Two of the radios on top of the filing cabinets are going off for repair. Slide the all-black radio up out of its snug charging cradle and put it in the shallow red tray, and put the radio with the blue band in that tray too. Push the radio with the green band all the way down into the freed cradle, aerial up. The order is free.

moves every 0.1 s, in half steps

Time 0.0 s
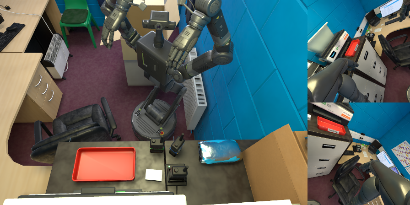C558 R463649430500600500431500427096t515488623i521606624m504606625r487607622l472604602e446651499 L532641396500600500569500572096t515512623i521394624m504394625r487393622l472396602e590657422

R496500499 L496498499
R496494501 L496492501
R498480502e501484496 L498478502e501480504
R498460502e501466496 L498462502e503462505
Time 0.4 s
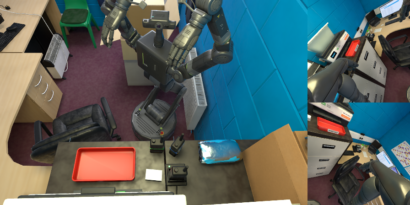C558 R463646430500600499431500427096t515488623i521606624m504606625r487607622l472604602e447650498 L532638396500600500569500572096t515512623i521394624m504394625r487393622l472396602e589656422

R496448501e505452497 L496448501e501450504
R494444499e511452496 L494444499e495448505
R494450497e507456497 L492450497e495450503
R494458497e500456498 L494456497e502456500
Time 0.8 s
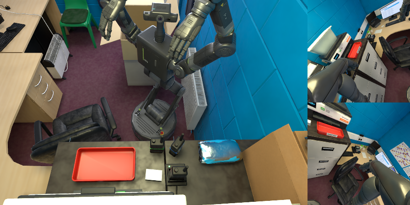C558 R463636430500600500431500427096t515488623i521606624m504606625r487607622l472604602e448641498 L532628396500600500569500572096t515512623i521394624m504394625r487393622l472396602e589645423

R494468497e490458502 L494468499e510462498
Re490472502 L496482499e512478498
hold
hold
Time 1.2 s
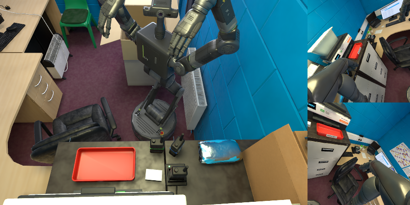C558 R463633430500600500431500427096t515488623i521606624m504606625r487607622l472604602e446635498 L532625396500600500569500572096t515512623i521394624m504394625r487393622l472396602e591640423

hold
hold
hold
L501500480505496505500t500495501i500505501m500506500r500506500l500504502
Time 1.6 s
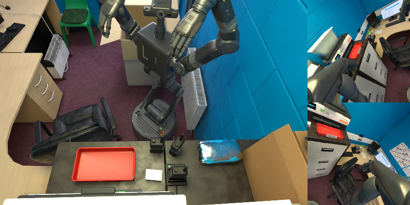C558 R463633430500600500431500427096t515488623i521606624m504606625r487607622l472604602e446635498 L532625396500600500569500573096t515512623i521395624m504394625r487393622l472396602e590641423

L508504459510490512500t500489501i500511501m500511500r500511500l500508504
L520508434517484519500t500489501i500513501m500512500r500512500l500507504
L528510421519482523500t500488500i500512500m500512500r500512500l500505502
L530512414520480525500t500488500i500511500m500512500r500512500l501506503
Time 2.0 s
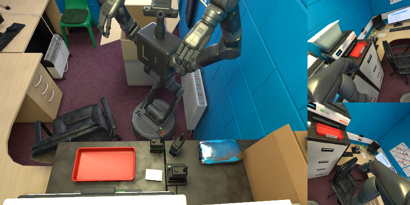C558 R463633430500600500431500427096t515488623i521606624m504606625r487607622l472604602e447635498 L536626383486598511561500579071t515497624i521411626m504410625r488409622l472405607e593644418

L528514411520480527500t500495500i500501500m500501500r500506500l501507503
L528516413518478529500t501483500i500508500m500504500r500505500l500508502
L527516415516478529500t500497500i500503500m500504500l500506501
L528518413516480529500t500489499i500506499r500502500
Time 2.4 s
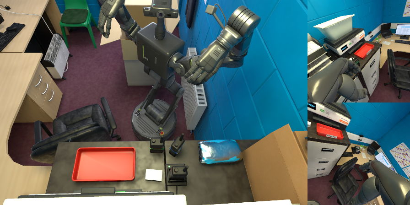C558 R463633430500600499431500427096t515488623i521606624m504606625r487607622l472604602e446635498 L542630365464591520548500588054t516486625i521418626m504416625r488416622l472414609e597651410

L525520407516480529500t499505500i500499500m500502500
L517524401513478530500
L511526403511478532500
L505530400511480532500
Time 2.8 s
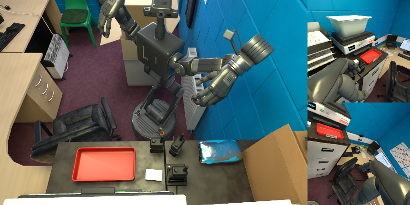C558 R463633430500600500431500427096t515488623i521606624m504606625r487607622l472604602e446635498 L545634346443579521535500594057t515489625i521417626m504417625r488416622l472414609e599658403

L500532397511480532500
L496532392509478532500
L495532390507478533500
L493532392507480533500
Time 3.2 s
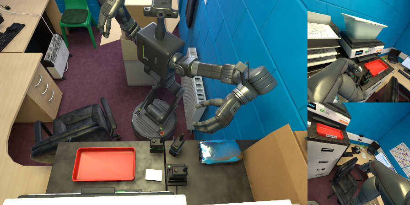C558 R463633430500600500431500427096t515488623i521606624m504606625r487607622l472604602e446635499 L544640324424563517522500598058t515489625i521417626m504417625r488416622l472414609e598665395

L492532394507480533500
L492530394505478533500
L494528394503478535500
L492530396501478535500
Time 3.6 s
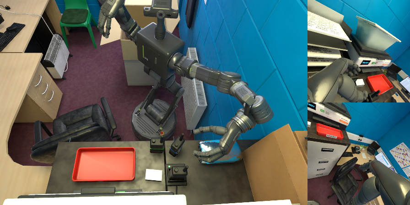C558 R463633430500600500431500427096t515488623i521606624m504606625r487607622l472604602e446635499 L542646301410542508508500600058t515489625i521417626m504417625r488416622l472414609e595671387

L491532401501480533500
L490528422500482526500
L490520444499488518500
R497498504 L492508472498494510500
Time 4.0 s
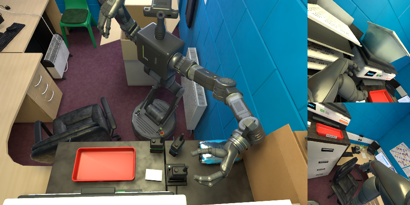C558 R462633429500600500431500427096t515488623i521606624m504606625r487607622l472604602e446635499 L541651286404527498498500600058t515489625i521417626m504417625r488416622l472414609e590676381

L495500493
hold
hold
hold
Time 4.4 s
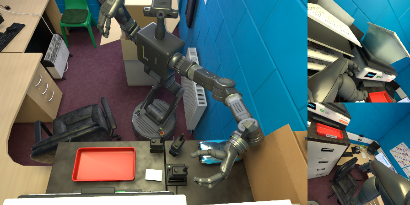C558 R462633430500600500431500427096t515488623i521606624m504606625r487607622l472604602e446635499 L541651285404527498498500600058t515489625i521417626m504417625r488416622l472414609e589676381

hold
hold
L495496505
hold
L495496505
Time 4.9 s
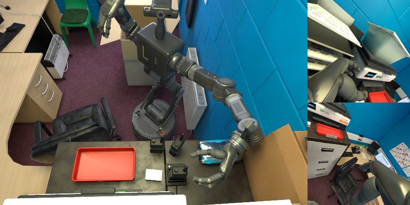C558 R462633430500600500431500427096t515488623i521606624m504606625r487607622l472604602e446635499 L540651285404527498498500600058t515489625i521417626m504417625r488416622l472414609e589676381

hold
hold
hold
L488520502
L476544500
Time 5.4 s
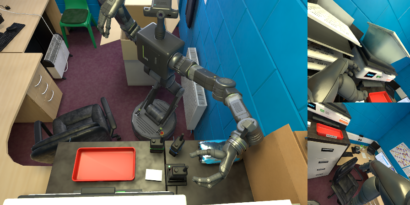C558 R462633430500600500431500427096t515488623i521606624m504606625r487607622l472604602e446635499 L539652286404527498498500600058t515489625i521417626m504417625r488416622l472414609e590677381

L470564499
L470568499
L469564503
L473554506t500498500i500502500m500503500r500503500l500503500
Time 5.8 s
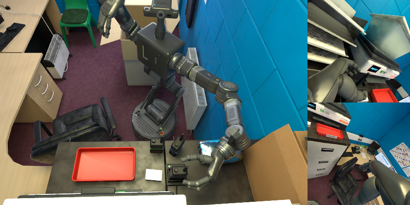C558 R463633430500600500431500427096t515488623i521606624m504606625r487607622l472604602e446635499 L534666285404527498498500600058t515489625i521417626m504417625r488416622l472414609e596685381

L477540507t500492500i500508500m500508500r500508500l500508500
L483530503t500489500i500511500m500512500r500512500l500512500
L489516504t500489500i500512500m500512500r500512500l500511500
Lt500489500i500513500m500512500r500512500l500512500
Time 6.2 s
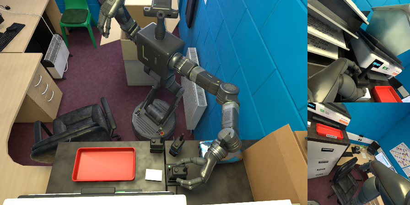C558 R462633430500600500431500427096t515488623i521606624m504606625r487607622l472604602e446635499 L530673285404527498498500600036t515480625i521428626m504429626r488428622l472426609e598688381

Lt500496500i500507500m500505500r500507500l500507500
Lt500498499i500502499m500501499r500503500l500505500
Lt501484495i500506497m500502498r500502499l500503500
Lt503470491i499513496m500506498r500503499
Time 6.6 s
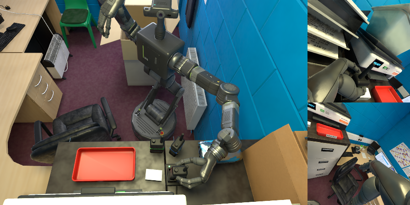C558 R462633430500600500431500427096t515488623i521606624m504606625r487607622l472604602e446635499 L530673285404527498498500600030t515478625i521433625m504432625r487433622l472434609e598688382

Lt504463486i499518494m500509497r500505499l501503499
Lt503465487
Lt503465487i500520494m500510497
Lt502466487r501506498
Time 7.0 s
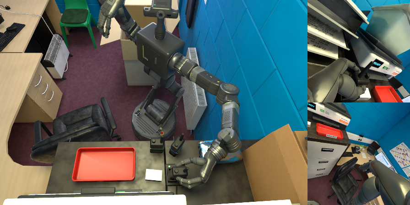C558 R462633430500600500431500427096t515488623i521606624m504606625r487607622l472604602e446635499 L530673285404527498498500600028t516476624i521433625m504433625r487434622l472435609e598688382

Ll500502500
Lt502465486
hold
L499496504
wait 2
L499478506
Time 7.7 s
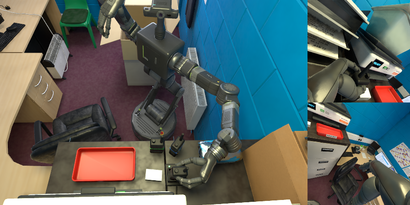C558 R462633430500600500431500427096t515488623i521606624m504606625r487607622l472604602e446635499 L530673285404527498498500600028t516476624i522433626m504433625r488434622l472435609e598688382

L497460504
L497444504t501465487m501510496r500505498l501503500
L497444504
L497448504
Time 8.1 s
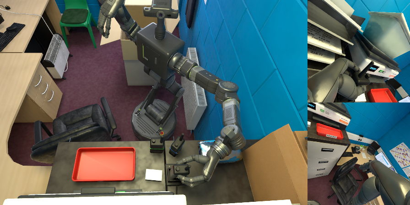C558 R462633430500600500431500427096t515488623i521606624m504606625r487607622l472604602e446635499 L530663285404527498498500600028t516476624i522433626m504433625r487434621l472435610e595683381

L497458504
L497474504
hold
hold
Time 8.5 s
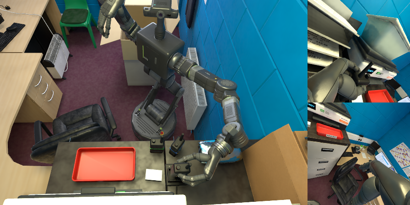C558 R462633430500600500431500427096t515488623i521606624m504606625r487607622l472604602e446635499 L530659285404527498498500600028t516476624i522433626m504433625r487434621l472435610e592680381

hold
hold
L475482504500492500500
L450468506500484500500t500465487r501504499l502503499
L424452510498478500500
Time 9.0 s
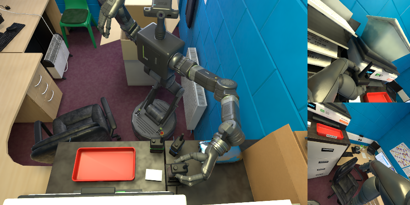C558 R463633429500600500431500427096t515488623i521606624m504606625r487607622l472604602e446635499 L526656285404526493493500600028t516476624i522433626m504433625r487434621l473435609e592677382

L410446508498474500500
L397444510498472500500l501502500
L391450511498472500500
L392462516498474500500
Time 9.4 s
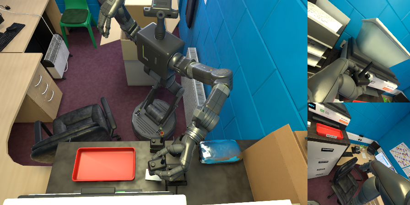C558 R462633430500600500431500427096t515488623i521606624m504606625r487607622l472604602e446635499 L507647286407527475475501597028t516476624i522433626m504433625r488434621l473435610e582663386

L394474518498478500500
L394492520498486500500e420450518
L392510520498490500500e427474503
L398530519498496500500e438492494
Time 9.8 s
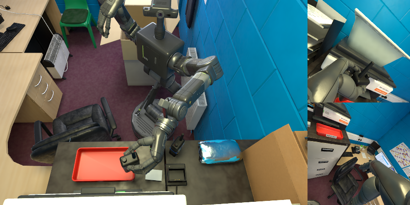C558 R462633430500600500431500427096t515488623i521606624m504606625r487607622l472604602e446635498 L485645289410527465464503593028t516476624i522433626m504433625r488434622l473435610e566651390

L400540521e447500492
L405548524498504500500e454508485
L407548528498506500500e461516480
L413554527498506502500t499465487l500503499e466526472
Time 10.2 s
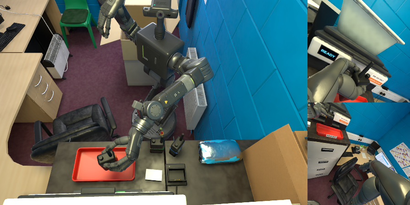C558 R462633429500600500431500427096t515488623i521606624m504606625r487607622l472604602e446635498 L466655293410527466466505594028t516476624i522433626m504433625r488434622l473435610e556652387

L419560524498504502500e473538465
L449570516e494548459
L476576508500502500500e513556457
L497564504e522554463
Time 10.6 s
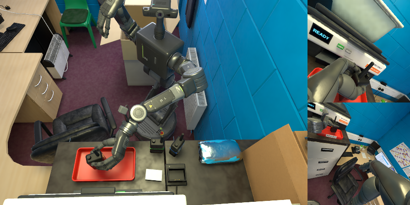C558 R462633430500600500431500427096t515488623i521606624m504606625r487607622l472604602e446635498 L454669296409526468468505594028t515476624i522433626m504433625r488434621l472435609e553661380

L503544505e519546471
L503518507
hold
L497500506
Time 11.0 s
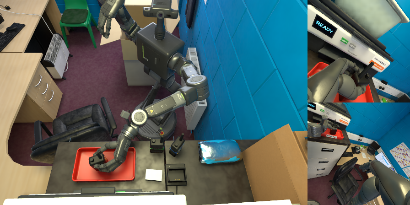C558 R463633429500600500431500427096t515488623i521606624m504606625r487607622l472604602e447635498 L455675296409526468468505595028t515476624i522433626m504433625r488434621l473435609e556667376

hold
hold
L500498502t499482495i499510497m500505498r500502499l500501500
L499496504t499500500i500501500m500501500r500500501l500499500e505508495
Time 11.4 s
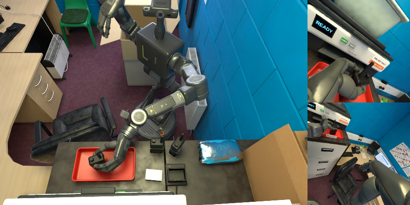C558 R462633430500600500431500427096t515488623i521606624m504606625r487607622l472604602e447635498 L454675296409526468468505595028t516476624i522433626m504433625r488434621l473435609e556667376

L499494504t500501500i500499500m500499500r500499500
Lt500501500i500498500m500498500r500498500l500498500
Lt500501500i500498500m500497500r500497500l500498500
Lt500502500i500497500m500497500r500497500l500497500
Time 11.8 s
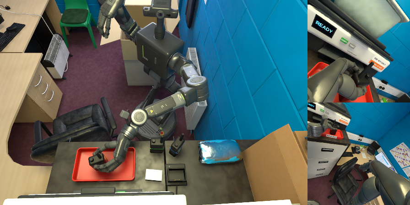C558 R462633429500600500431500427096t515488623i521606624m504606625r487607622l472604602e446635498 L454675296409526468468505595033t515479625i521431626m504431625r488432622l473433609e556668375

Lt500506500i500493500m500492500r500492500l500488500
Lt500510500i500488500m500488500r500489500l500485500
Lt500509500i500489500m500489500r500488500l500485500
hold
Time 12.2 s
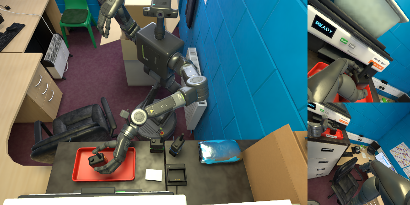C558 R462633430500600500431500427096t515488623i521606624m504606625r487607622l472604602e446635498 L454675296409526468468505595054t515488625i522419626m504419625r488420622l473417609e556668375

L501496504
hold
L501496504
Lt500499500
hold
L513492506500496500500
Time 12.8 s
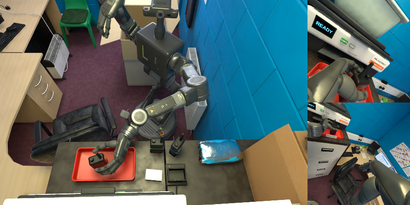C558 R462633430500600500431500427096t515488623i521606624m504606625r487607622l472604602e446635498 L455675296409526468468505595058t515490625i522417626m504417625r488417622l473414609e556668375

L535480511500488500500e529508498
L554470533502478502500
L563468560502470502500e553500508
L563474589502468500500e553496512
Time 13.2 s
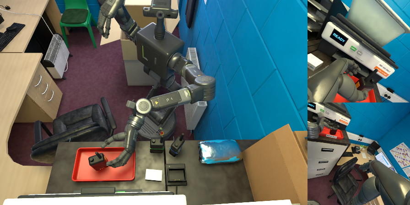C558 R462633429500600500431500427096t515488623i521606624m504606625r487607622l472604602e447635498 L466670303415526454453503588058t515489625i522417626m504417625r488417622l473414609e564668376

L559484604502468500500
L559490604502472500500
L568490598502474500500
L578488583502476500500
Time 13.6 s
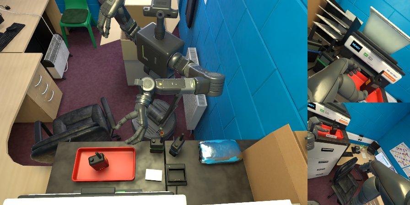C558 R462633430500600500431500427096t515488623i521606624m504606625r487607622l472604602e446635498 L480668322425526439437502578058t515489625i522417626m504417625r488417622l473414609e574666380

L588484570502480500500
L597482552502482500500
L606482535502484500500
L612482523502488498500
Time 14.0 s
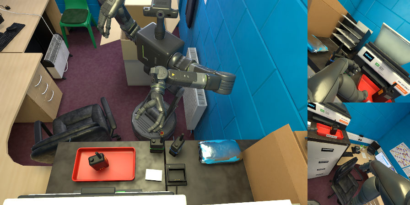C558 R463633430500600500431500427096t515488623i521606624m504606625r487607622l472604602e447635498 L500664330433526430428501570058t515489625i522417626m504417625r488417622l473414609e587668384

L614484520502490500500
L616488512502490500500
L616494498502492500500
L612500485500494500500
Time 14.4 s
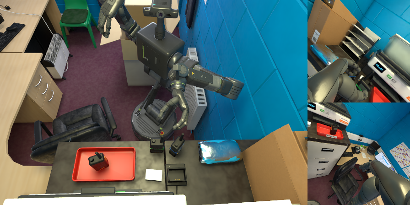C558 R463633430500600500431500427096t515488623i521606624m504606625r487607622l472604602e446635498 L524662331437527427424500565058t515489625i522417626m504417625r488417622l473414609e602682387

L607506476
L589510475
L566510478500498500500
L539506486
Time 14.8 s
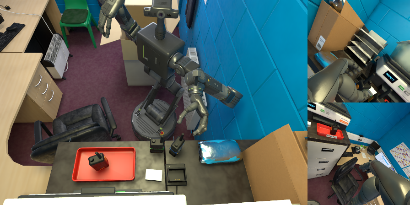C558 R463633430500600500431500427096t515488623i521606624m504606625r487607622l472604602e446635498 L541665326438527426424500565058t515489625i522417626m504417625r488417622l473414609e609703387

L515500494
hold
hold
hold
hold
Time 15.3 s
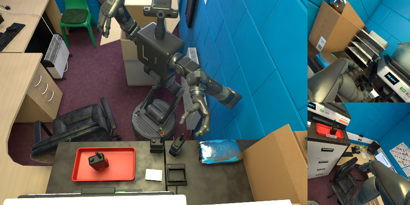C558 R462633430500600500431500427096t515488623i521606624m504606625r487607622l472604602e446635498 L542665326438526426423500564058t515489625i522417626m504417625r488417622l473414609e609705387

hold
L496500499
L494500497
hold
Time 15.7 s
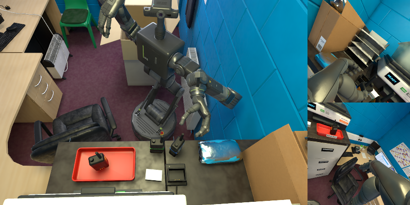C558 R463633430500600500431500427096t515488623i521606624m504606625r487607622l472604602e446635498 L542665325438527426423500564058t515489625i522417626m504417625r488417622l473414609e609705387

hold
L496498501
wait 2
L489506490
L477518476
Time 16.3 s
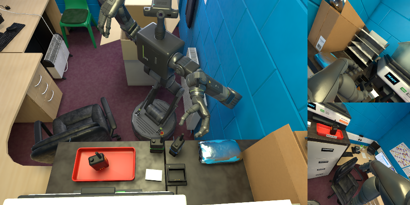C558 R463633430500600500431500427096t515488623i521606624m504606625r487607622l472604602e446635498 L542666324438526426423500564058t515489625i522417626m504417625r488417622l473414609e609705387

L468530461
L461536451
L462536456
L467532465t500499500i499501500m500502500r500502500l500501500
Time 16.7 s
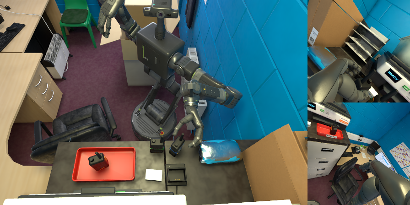C558 R463633430500600500431500427096t515488623i521606624m504606625r487607622l472604602e446635498 L535672316438527426423500564058t515489625i522417626m504417625r488417622l473414609e608702387

L475522476t500493500i499507500m500507500r500507500l500507500
L482514483t500489500i500511500m500512500r500512500l500511500
L487506492t500489500i500512500m500512500r500512500l500511500
Lt500489500i500513500m500512500r500512500l500511500
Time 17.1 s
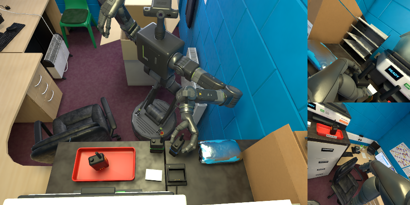C558 R463633430500600500431500427096t515488623i521606624m504606625r487607622l472604602e446635498 L531676312438527426423500564037t516480625i521427626m504428625r488428622l473425609e607699386

Lt500499499i500502499m500500499r500505500l500507500
Lt500491497i500504498m500499499
L498496502t502476493i500509497m500503498r500502499
Lt503468489i499516495m500507498r500505498
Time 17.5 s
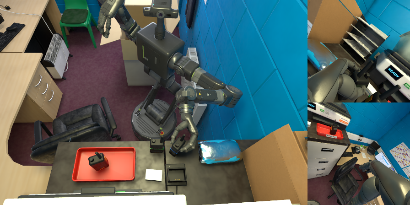C558 R462633430500600500431500427096t515488623i521606624m504606625r487607622l472604602e446635498 L531676311438527426423500564030t516476624i521431625m504431625r488432622l473432609e607699386

Lt502471490i499517495r500507498
Lt502469489i499521494m501510498l500503500
hold
Lm501509497
